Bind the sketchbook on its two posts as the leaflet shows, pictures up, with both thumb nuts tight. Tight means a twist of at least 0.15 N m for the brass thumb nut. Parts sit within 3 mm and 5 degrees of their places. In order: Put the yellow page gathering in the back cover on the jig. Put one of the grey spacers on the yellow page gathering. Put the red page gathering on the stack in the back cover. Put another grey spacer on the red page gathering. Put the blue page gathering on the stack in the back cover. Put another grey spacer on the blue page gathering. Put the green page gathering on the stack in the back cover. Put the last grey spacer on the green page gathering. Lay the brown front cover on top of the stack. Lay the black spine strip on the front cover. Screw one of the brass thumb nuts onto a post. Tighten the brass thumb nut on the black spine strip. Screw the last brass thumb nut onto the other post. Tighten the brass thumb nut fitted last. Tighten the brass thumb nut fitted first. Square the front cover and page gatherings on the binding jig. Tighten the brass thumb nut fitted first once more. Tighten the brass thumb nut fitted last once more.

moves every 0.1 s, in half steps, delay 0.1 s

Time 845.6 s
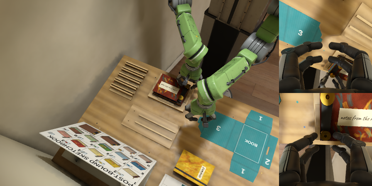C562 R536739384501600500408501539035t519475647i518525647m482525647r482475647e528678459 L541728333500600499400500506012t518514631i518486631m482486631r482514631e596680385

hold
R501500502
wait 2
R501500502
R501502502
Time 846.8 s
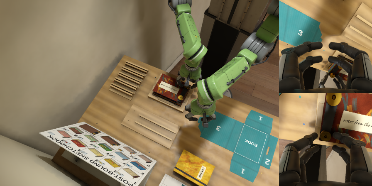C562 R536740384501600500405501530032t519476647i518524647m482524647r482476647e528678459 L541728333500600499400500506012t518514631i518486631m482486631r482514631e596680385

Rt500506500i500494500m500494500r500506500
Rt500506500i500499500m500494500r500505500
Rt500501499m500494499r500506499
Rt500500499m500494499r500506500
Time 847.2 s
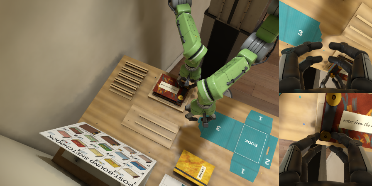C562 R536740384501600500405501530022t519482648i518520648m482516647r482483647e528678459 L541728333500600499400500506012t518514631i518486631m482486631r482514631e596680385

Rm500494500r500505500
Rm500495500r500505500
Rm500495500r500505500
Ri500499499m500494500r500505500
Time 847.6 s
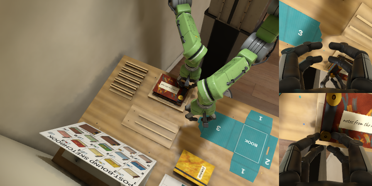C562 R536740384501600500405501530023t519481647i518520647m482510647r482489647e528678459 L541728333500600499400500506012t518514631i518486631m482486631r482514631e596680385

Rm500496500r500505500
Rt500506498i500491497m500493497r500507497
Rt500516494i500476491m500480488r500520489
Rt500525488i500465482m500468478r500532478
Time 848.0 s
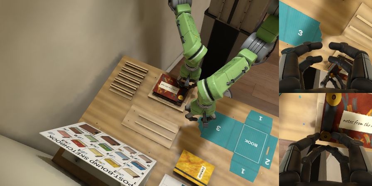C562 R536740384501600500405501530022t519482647i518520647m482506647r482493647e528678459 L541728333500600499400500506012t518514631i518486631m482486631r482514631e596680385

R501498502500502500500t500525487i500464480m500467476r500533477
R503498501500506500500t500524487i500466481m500468477r500533477
R503498501500510500500
R503498501498510501500
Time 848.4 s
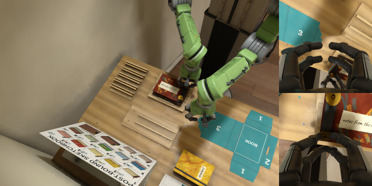C562 R536740384501600501405501532011t519487645i518514645m482502645r482496645e528678459 L541728333500600499400500506012t518514631i518486631m482486631r482514631e596680385

R503498501498508501500
hold
hold
R501498502500504500500
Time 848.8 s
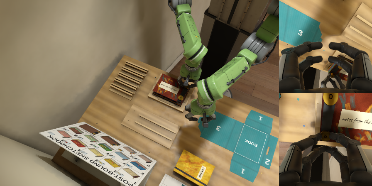C562 R536740384501600500407500537011t519487645i518514645m482502645r482496645e528678459 L541728333500600499400500506012t518514631i518486631m482486631r482514631e596680385

R501498502500508500500
R503498501500510500500
R503496501500510500500
hold
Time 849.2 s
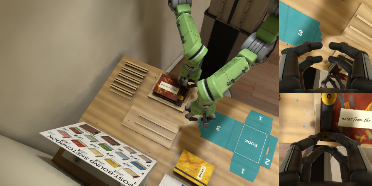C562 R536740384501600500409500541011t519487645i518514645m482502645r482496645e528678459 L541728333500600499400500506012t518514631i518486631m482486631r482514631e596680385

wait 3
R501498502
hold
hold
R503498501498504501500
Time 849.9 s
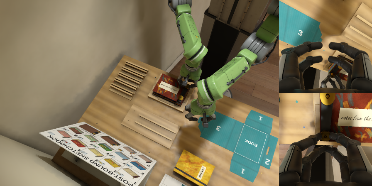C562 R537740384501600500410501543011t519487645i518514645m482502645r482496645e528678459 L541728333500600499400500506012t518514631i518486631m482486631r482514631e596680385

R503498501498508501500
R502500499500510500500
R502500499500510500500
hold
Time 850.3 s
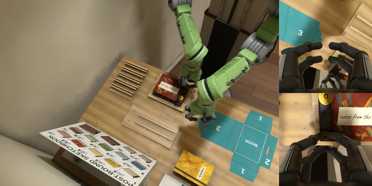C562 R537740383501600500412501548011t518487645i518514645m482502645r482496645e528678459 L541728333500600499400500506012t518514631i518486631m482486631r482514631e596680385

hold
hold
R501500502500506500500
R503500501500512500500
R505500502500514500500
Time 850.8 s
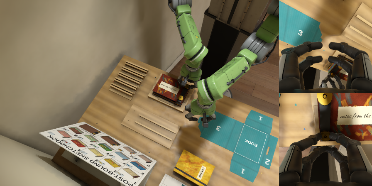C562 R537740383501600500414501551011t518487645i518514645m482502645r482496645e528678459 L541728333500600499400500506012t518514631i518486631m482486631r482514631e596680385

R505498502500512500500
R503498503500508500500
hold
hold
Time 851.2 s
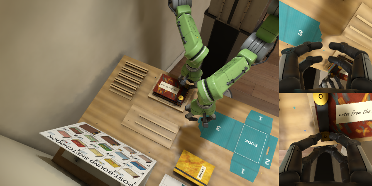C562 R538740383501600500418500558011t519487645i518514645m482502645r482496645e529679459 L541728333500600499400500506012t518514631i518486631m482486631r482514631e596680385

R503500503500506500500
R505498502500512500500
R504498500500514500500
R503498501500514500500
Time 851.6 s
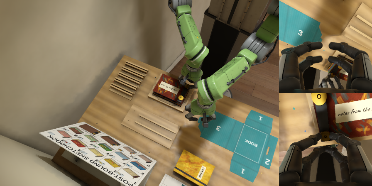C562 R538740383500600500421500561011t519487645i518514645m482502645r482496645e528679458 L541728333500600499400500506012t518514631i518486631m482486631r482514631e596680385

hold
hold
hold
R501498502498506501500
